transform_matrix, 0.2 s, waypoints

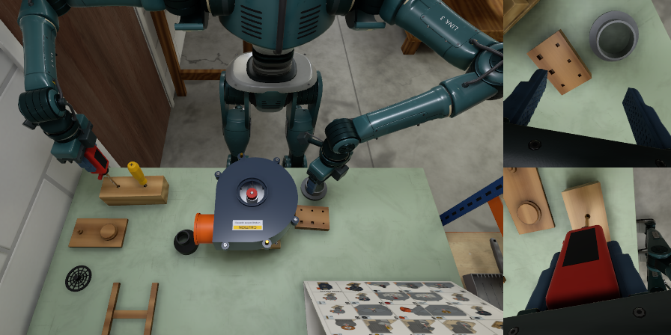R 345 -484 993, 0 -1 -100, -100 -2 0, 42. L 370 131 923, 0 0 -100, -64 77 0, 79. Base. Camera 736 -60 1635, -50 -1 -87, 0 100 -1
right matrix: 0.023 -1.000 -0.001 0.345 -1.000 -0.023 -0.006 -0.484 0.006 0.001 -1.000 0.993; gripper: 0.042
left matrix: -0.767 -0.641 0.000 0.370 -0.641 0.767 0.001 0.131 0.000 0.000 -1.000 0.923; gripper: 0.079
base: 0.000 0.000 0.000

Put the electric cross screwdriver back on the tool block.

right matrix: 0.022 -1.000 0.000 0.346 -1.000 -0.022 -0.006 -0.480 0.006 0.000 -1.000 0.990; gripper: 0.029
left matrix: -0.767 -0.642 0.000 0.370 -0.642 0.767 0.001 0.131 -0.001 0.001 -1.000 0.923
